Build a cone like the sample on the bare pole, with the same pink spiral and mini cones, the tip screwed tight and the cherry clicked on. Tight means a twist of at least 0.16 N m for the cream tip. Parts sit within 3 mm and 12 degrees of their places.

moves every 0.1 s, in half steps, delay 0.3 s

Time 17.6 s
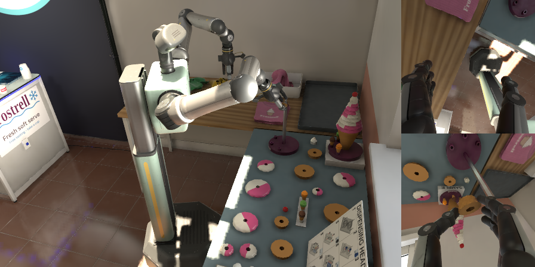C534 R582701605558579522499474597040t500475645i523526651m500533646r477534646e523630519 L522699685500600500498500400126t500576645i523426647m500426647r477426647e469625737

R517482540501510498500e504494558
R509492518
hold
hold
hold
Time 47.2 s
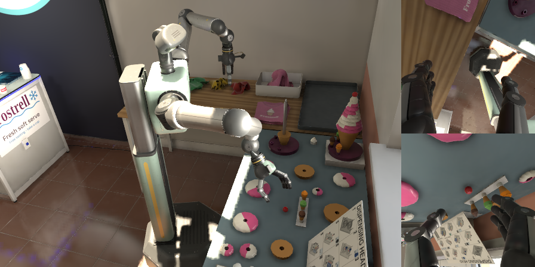C534 R554759503538579453588483544088t500446645i523552647m500552647r477553647e509653484 L522699685500600500498500400126t500576645i523426647m500426647r477426647e469625737

R481506397500534500500
R483506398500534500500e454524465
R484506406499530502500e465526474
R487504427499522502500e477518484
R491502451498516499500e488506493
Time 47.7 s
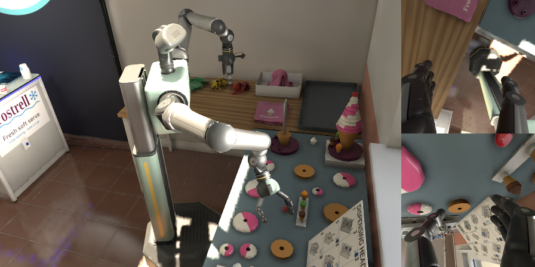C534 R548761477523579443597483516088t500446645i523552647m500552647r477553647e497657474 L522699685500600500498500400126t500576645i523426647m500426647r477426647e469625737

R495500478
hold
R497496500500500500500
hold
hold
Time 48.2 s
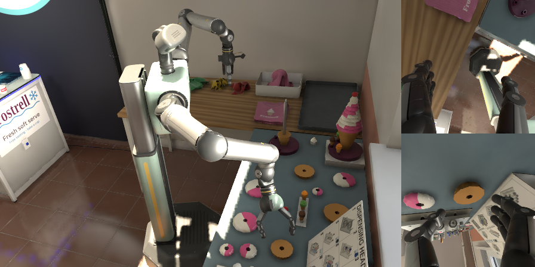C534 R545763460512579439599484498088t500446645i523552647m500552647r477553647e491661469 L522699684500600500498500400126t500576645i523426647m500426647r477426647e469625736

hold
hold
R499498502
R499498504
R499498504
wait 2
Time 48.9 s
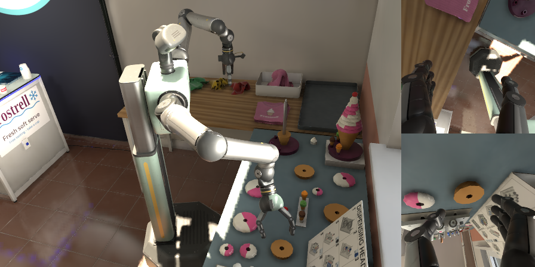C534 R545763460512579440599484498088t500446645i523552647m500552647r477553647e490661469 L522699684500600500498500400126t500576645i523426647m500426647r477426647e469625736

R503512490e503512500
R509528479e498528496
R511542470e497538495
R511546465e495542493
R507540469e493534496
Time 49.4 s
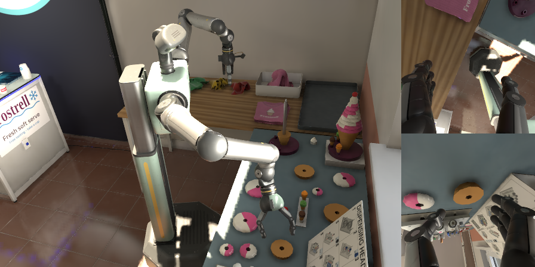C534 R546764459511579439599484498088t500446645i523552647m500552647r477553647e491662469 L522699685500600500498500400126t500576645i523426647m500426647r477426647e469625736

R505526478e494524498
R500512490e494516498
hold
hold
hold
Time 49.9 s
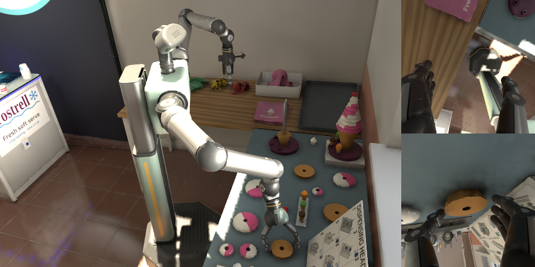C534 R548775451511579439599484497088t500446645i523552647m500552647r477553647e489672468 L522699684500600500498500400126t500576645i523426647m500426647r477426647e469625737

Rt500509500i500490500
Ri500482500
Rt500508500i500483500
Rt500506500i500485500
Rt500512499i500483498
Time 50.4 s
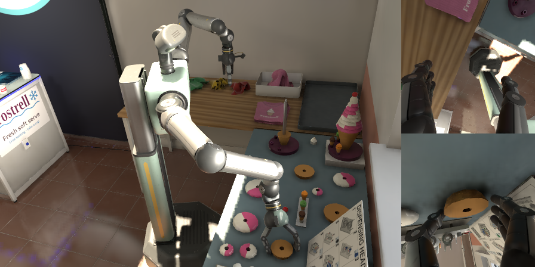C534 R548775451511579439599484498085t500450645i523547647m500552647r477553647e489672468 L522699684500600500498500400126t500576645i523426647m500426647r477426647e469625737

Rt500517497i500483498
Rt500520497
Rt500523497
Rt500524496
Rt500524497
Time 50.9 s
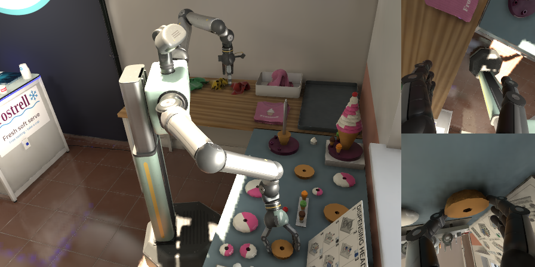C534 R548775451511579439599484498081t500453644i523542647m500552647r477553647e489672468 L522699684500600500498500400126t500576645i523426647m500426647r477426647e469625736

hold
hold
R499476502
R499454504
R502440520500494500500
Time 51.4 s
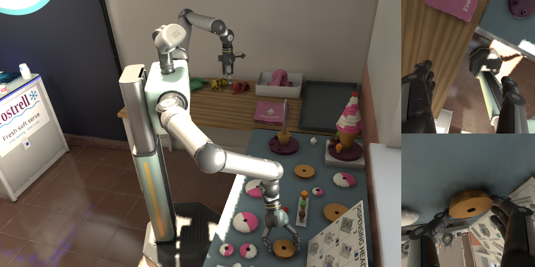C534 R548775451511579439599484498074t500461644i523549647m500552647r477553647e489672468 L522699684500600500498500400126t500576645i523426647m500426647r477426647e469625736

R504436542500486500500
R511442566500478500500
R514456584497474500500e521480512
R518464595497470500500e533482517
R520468599500468500500e536480519
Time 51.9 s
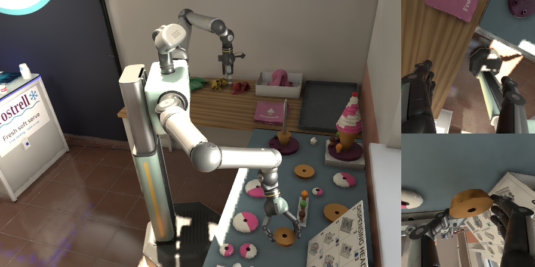C534 R550761460518579441598483508073t500461644i523549647m500552647r477553647e485668466 L522699684500600500498500400126t500576645i523426647m500426647r477426647e469625736

R518472598500468500500e542476524
R517470596500468500500e546474530
R518468598500468500500e546458535
R518470600500468500500e551450545
R520468599500468500500e549446548
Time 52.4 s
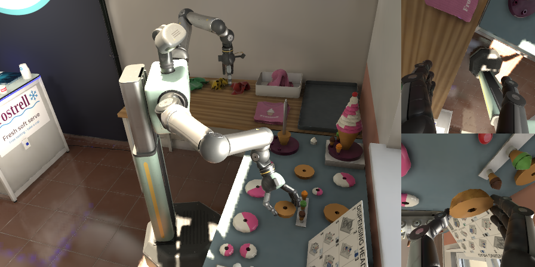C534 R556753484533578448593484534073t500461644i523549647m500552647r477553647e493663470 L522699684500600500498500400126t500576645i523426647m500426647r477426647e469625737

R518470598502468501500e543454548
R517470596500468500500
R518470598500468500500
R519470593500470500500e533458551
R517474586500470500500e526454550
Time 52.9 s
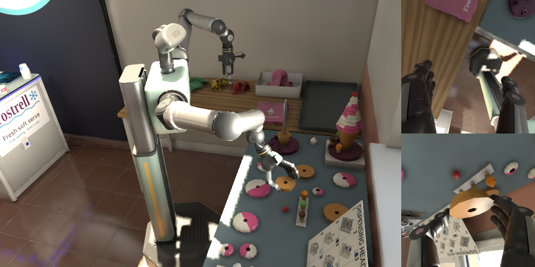C534 R563745511547579460578484560073t500461644i523549647m500552647r477553647e505650481 L522699685500600500498500400126t500576645i523426647m500426647r477426647e469625737

R512478567500476500500
R507484545502486501500
R503492521
R499498504501498498500
hold
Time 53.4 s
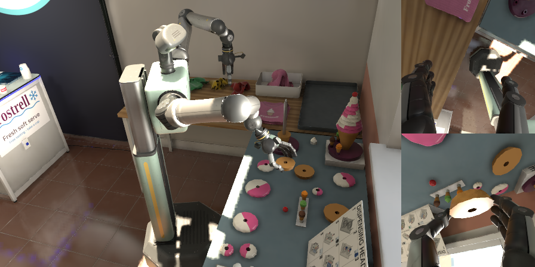C534 R568738534556579473560484578073t500461644i523549647m500552647r477553647e514642494 L522699685500600500498500400126t500576645i523426647m500426647r477426647e469625736

R497498497
hold
hold
hold
R498498496
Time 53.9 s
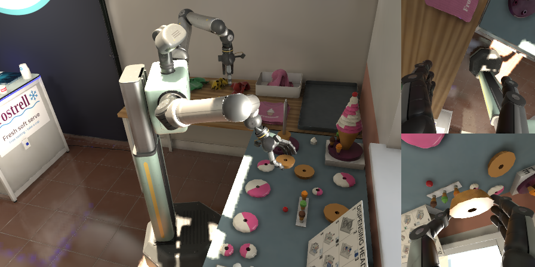C534 R569738535556579474559484579073t500461644i523549647m500552647r477553647e514641494 L522699685500600500498500400126t500576645i523426647m500426647r477426647e469625737

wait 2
R497498500
hold
R497494500e502494501 L497494500e501492498
R498480499e502482501 L497480500e501478498
R498464499e500466500 L498464499e503464500
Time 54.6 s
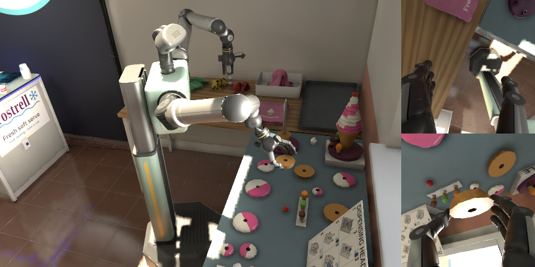C534 R569738535556579474559484579073t500461644i523549647m500552647r477553647e514641494 L522699685500600500498500400126t500576645i523426647m500426647r477426647e469625737

R497454500e500458500 L497454497e504456498
R497452500e500458500 L496454499e503456497
R498460499e500462500 L497460500e503460500
R498472499e503472500 L498472499e504468501
L498490499
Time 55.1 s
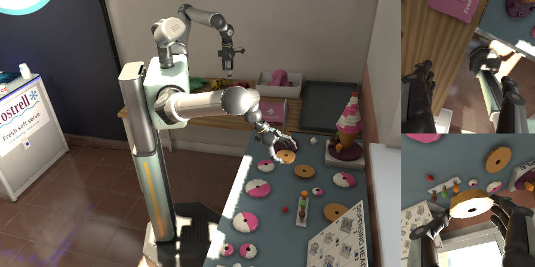C534 R569730535556579474559484579073t500461644i523549647m500552647r477553647e514635494 L522691685500600500498500400126t500576645i523426647m500426647r477426647e469618736

hold
hold
hold
hold
R500490518500494500500
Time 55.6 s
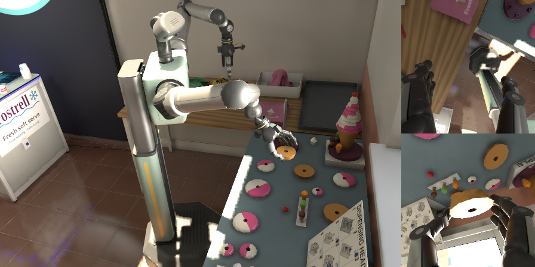C534 R569726535556579474559484579073t500461644i523549647m500552647r477553647e514629494 L522687685500600500498500400126t500576645i523426647m500426647r477426647e469612737

R507480542500486500500
R512470567500478500500
R516464585500472500500e515478535
R518460595500468500500e514476540
R519458596500468500500e514480537
R518458598502468501500e512482536
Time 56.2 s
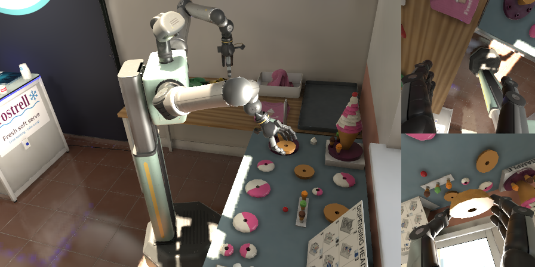C534 R571722544558579480551484585073t500461644i523549647m500552647r477553647e516627497 L522686685500600500498500400126t500576645i523426647m500426647r477426647e469612737

R518458595502468501500e511484534
R518458595501468498500e511488534
R518458595501468498500e512490536
R518458595500468500500e512490536
R519458596502468501500e512492536
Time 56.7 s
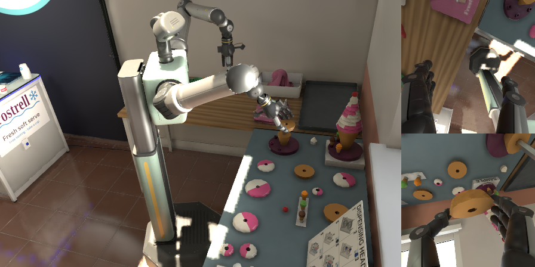C534 R578710574561579500521484597073t500461644i523549647m500552647r477553647e520620510 L522687685500600500498500400126t500576645i523426647m500426647r477426647e469612737

R521458595503468500500e511494537
R519458593501468498500e511494540
R519460591501468498500e511496543
R517462586501470498500e511498543
R512470567503476500500e509500533
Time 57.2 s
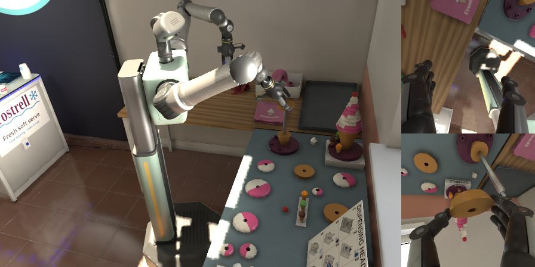C534 R585699601558579518491484598073t500461644i523549647m500552647r477553647e524617521 L522687685500600500498500400126t500576645i523426647m500426647r477426647e469612737

R507480542502484501500
R502488517
R497494503501498498500
hold
hold
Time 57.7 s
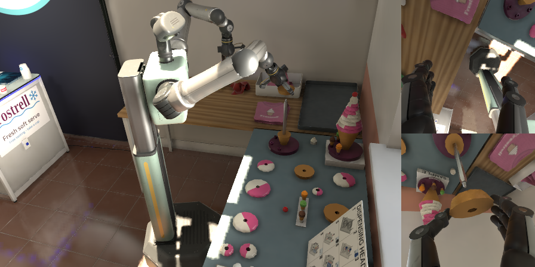C534 R589692619553579530471484594073t500461644i523549647m500552647r477553647e525616529 L522687685500600500498500400126t500576645i523426647m500426647r477426647e469612737

hold
R501516493
R502534488500502500500
R500544487
R499542489
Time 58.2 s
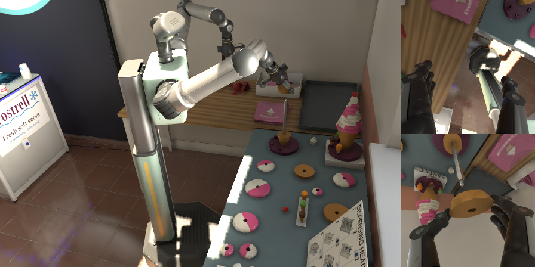C534 R589692620553579531470484594073t500461644i523549647m500552647r477553647e526617529 L522686685500600500498500400126t500576645i523426647m500426647r477426647e469612737

R498540493
R497532497
R497532497
R497532497e508514506
R497538497
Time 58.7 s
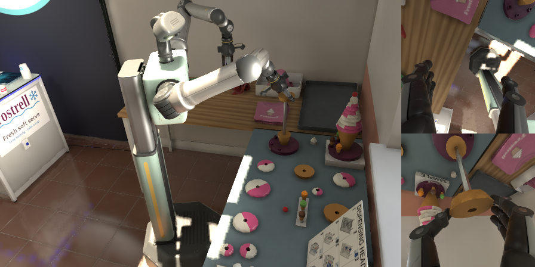C534 R590704618553579530471484594073t500461644i523549647m500552647r477553647e529623528 L522686685500600500498500400126t500576645i523426647m500426647r477426647e469612737

R500546497
R500566497
R501584498e520552511
R501594498e519554515
R500596497e517556514
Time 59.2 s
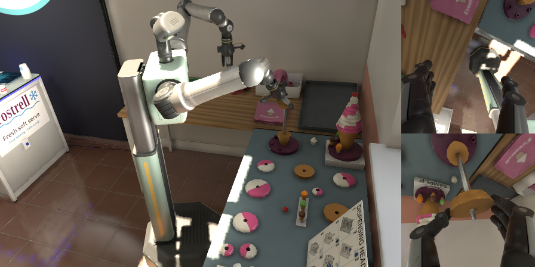C534 R589714617553579530470484594073t500462644i523549647m500552647r477553647e531628529 L522686685500600500498500400126t500576645i523426647m500426647r477426647e469612737

R500598497e517564514
R501594498e514564514
R501578498e510554513
R501558498e505540509
R501540498
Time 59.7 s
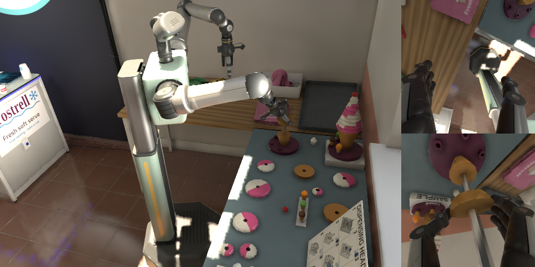C534 R589739617553579530470484594073t500462644i523549647m500552647r477553647e536643532 L522686685500600500498500400126t500576645i523426647m500426647r477426647e469612737

R501526498
R500512497
hold
Rt500491501
R501498498t500485500
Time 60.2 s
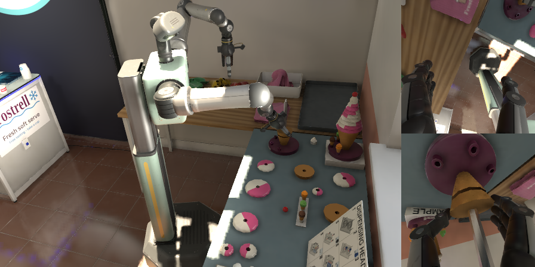C534 R589755617553579530470484594073t500462644i523550647m500552647r477553647e537653534 L522686685500600500498500400126t500576645i523426647m500426647r477426647e469612737

Rt500488500i500481499
Rt500502500i500498500
R505496488t500510499i500506500m500501500
Ri500506500r500501500
Rt500505500i500503500m500502500r500502500
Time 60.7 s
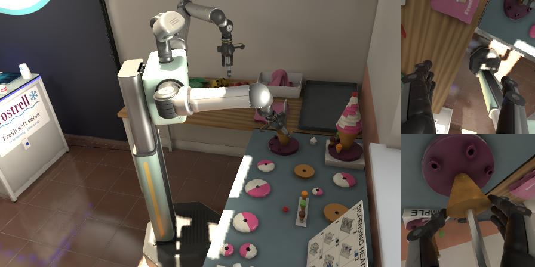C534 R588755619553579531470483594084t500451645i523544647m500552647r477553647e538653535 L522687685500600499498499400126t500576645i523426647m500426647r477426647e469612737

R500494497t500501500i500501500m500502500
R496490499t500498500i500501500m500503500r500504500
R484484492t500492500i500505500m500506500r500507500
R468480479t500486500i500509500m500507500r500507500
R457472464t500484500m500504500r500504500
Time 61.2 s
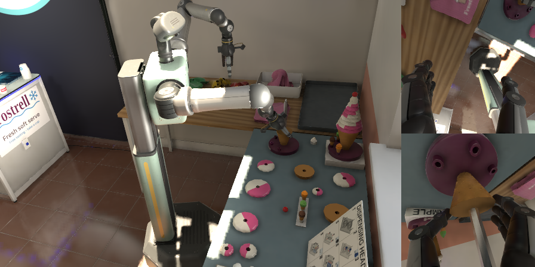C534 R589755617553579530470484594077t500460644i523553647m500555647r477554647e537653534 L522686685500600500498500400126t500576645i523426647m500426647r477426647e469612736

R451466452499498502500t500490500i500503500m500501500r500501500e487466453
R460470436497494500500i500498500m500499500r500499500e481464441
R471482422496490502500m500498500r500498500e474474424
R482492408496488502500i500497500m500497500r500497500e465494404
R492498400494488501500i500497500m500497500r500497500e457514395
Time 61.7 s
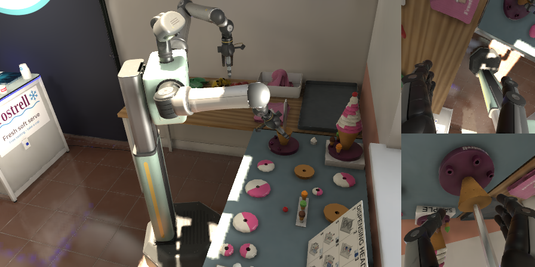C534 R581749611553579530470484594098t500445645i523561647m500561647r477561647e535647526 L522687685500600500498499400126t500576645i523426647m500426647r477426647e469612737

R498502395493486502500i500497500m500497500r500497500e450528394
R499504393493484502500i500497500m500497500r500497500e443524402
R499506393493484502500i500497500m500497500r500497500e439518411
R503504396495486503500e435524418
R504506394493486502500e435520428
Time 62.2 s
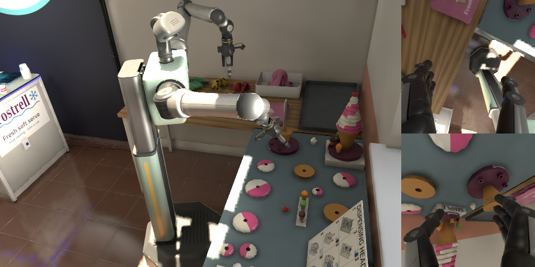C534 R576747586549581532460488591096t500444645i523557647m500558647r477557647e524647500 L522686685500600499498499400126t500576645i523426647m500426647r477426647e469612737

R501506395493486502500e439514442
R503504396493486502500e439518448
R501504398493486502500e448512460
R501506398493486502500e453498466
R501506395493484502500e459500474
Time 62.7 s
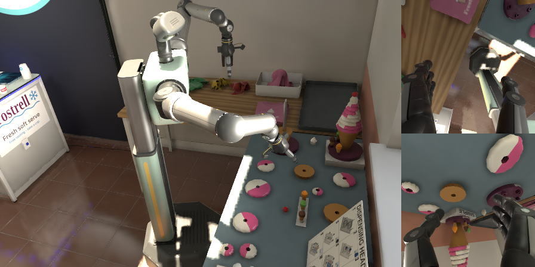C534 R576749554541585533446493584093t500444645i523555647m500555647r477555647e502654476 L522687685500600500498500400126t500576645i523426647m500426647r477426647e469612737

R503506396493484502500
R501506398493486502500
R501504398493486502500
R501506398493486502500
R502506400494486501500
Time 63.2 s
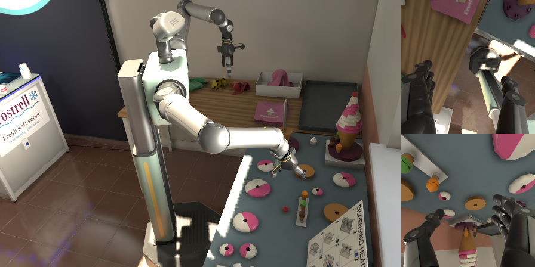C534 R576751528535588534436496576093t500444645i523554647m500555647r477555647e492654470 L522686685500600500498500400126t500576645i523426647m500426647r477426647e469612737

R501504410494488501500
R500502430494492501500e500508500
R498500455496494502500e503512497
R498500477
hold
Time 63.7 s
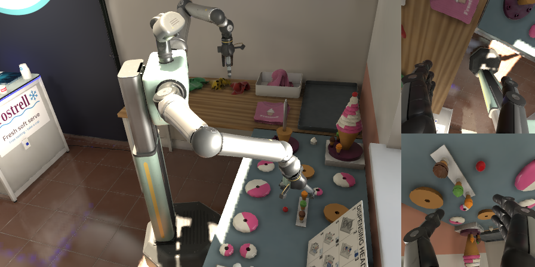C534 R576753498528590533425499567093t500444645i523554647m500555647r477555647e487655467 L522686684500600500498500400126t500576645i523426647m500426647r477426647e469612737

R499498502498500499500
hold
hold
hold
hold
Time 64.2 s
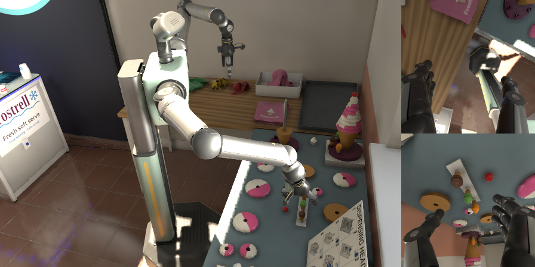C534 R576754494527591532424500565093t500444645i523554647m500555647r477555647e487656467 L522686684500600500498500400126t500576645i523426647m500426647r477426647e469612737

hold
R499498504
hold
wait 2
R502514504t500502500i500497500m500497500r500497500
R507534511t500506500i500494500m500493500r500493500
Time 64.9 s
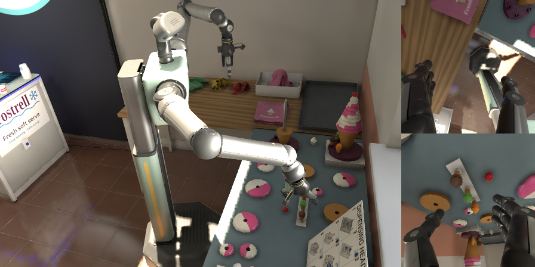C534 R576754494527591532424500565093t500444645i523554647m500555647r477555647e487656467 L522686684500600500498500400126t500576645i523426647m500426647r477426647e469612737

R512550517t500509500i500491500m500490500r500490500
R515554520t500510500i500489500m500489500r500489500
R512546517t500508500i500488500m500489500r500489500
R505532512t500507500i500488500m500489500r500489500
R502516507t500506500i500488500m500488500r500488500
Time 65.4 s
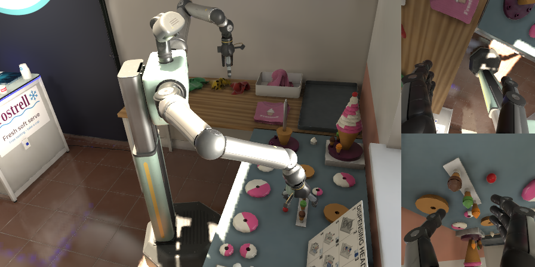C534 R578760496527591532424500565083t500448645i523549647m500549647r477549647e491659469 L522686684500600500498500400126t500576645i523426647m500426647r477426647e469612737

Rt500507500i500490500m500489500r500490500
Rt500509500i500495500m500495500r500495500
Rt500510500i500496500m500496500r500496500
Rt500501500i500498500m500499500r500499500
Rt500508499i500494499m500493499r500493499
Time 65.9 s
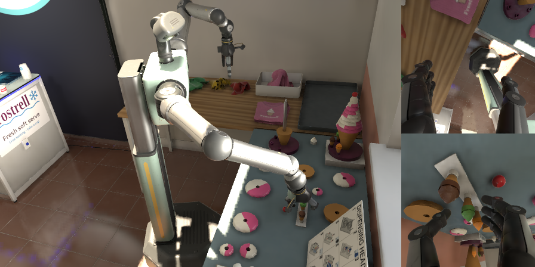C534 R580768499527591532424500565056t500458645i523532647m500532647r477532647e495662471 L522686684500600500498500400126t500576645i523426647m500426647r477426647e469612737

Rt500502500i500499500m500499500r500499500
Rt500505500
Rt500514500m500492500
Rt500513500m500491500
hold
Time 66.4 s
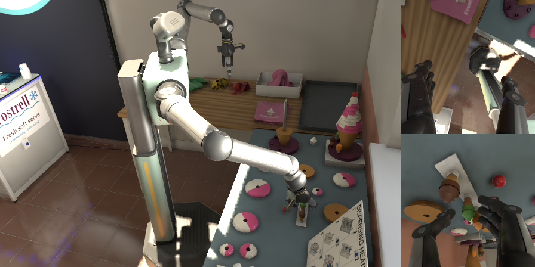C534 R580768499527591532424500565042t500467645i523527647m500527646r477527646e495662471 L522686684500600500498500400126t500576645i523426647m500426647r477426647e469612737

hold
Rt500504500m500496500
Rt500505500m500494499
Rt500507500m500492499
Rt500508499m500491498
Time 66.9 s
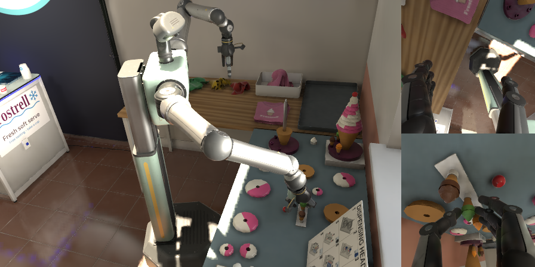C534 R580768499527591532424500565024t500478645i523528647m500520647r477528647e495662471 L522686684500600500498500400126t500576645i523426647m500426647r477426647e469612737

Rt500508498m500489497
Rt500508497m500487495
hold
hold
R497476500
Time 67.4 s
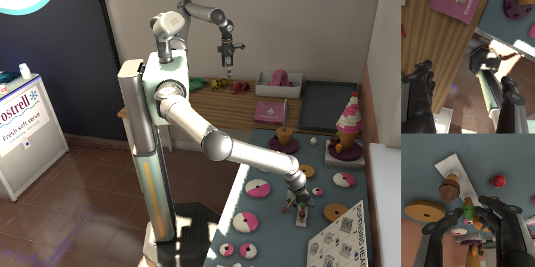C534 R580768499527591532424500565022t500481646i523528647m500520648r477528647e495662471 L522686684500600500498500400126t500576645i523426647m500426647r477426647e469612737

R497452503500502500500
R503432513500508500500
R507426524500516500500
R514436537500524500500e498474499
R519454549499532502500
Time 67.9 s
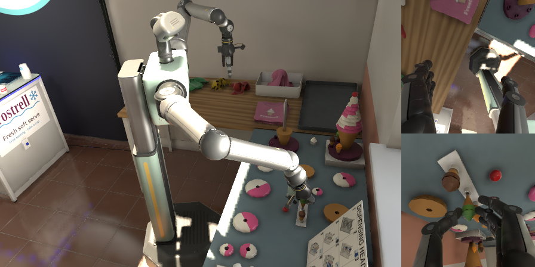C534 R581760500528591532426500567021t500480646i523528647m500520647r477528647e492659470 L522686684500600500498500400126t500576645i523426647m500426647r477426647e469612737

R523470557499538502500
R525480562502540501500
R528486570502548501500
R532490581500554500500
R533496586500556500500
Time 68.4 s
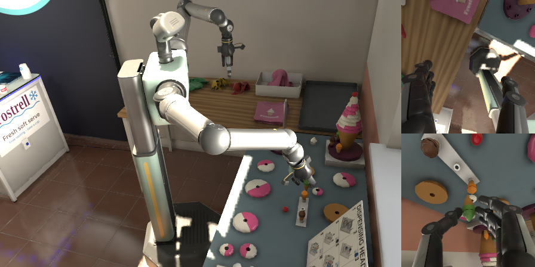C534 R587748513536591521450500587021t500480646i523528647m500520647r477528647e495655471 L522686685500600500498500400126t500576645i523426647m500426647r477426647e469612736

R532500581500552500500
R525502562500540500500
R515502538500526500500e543494546
R504500517500514500500e522492526
R499496504e510500510
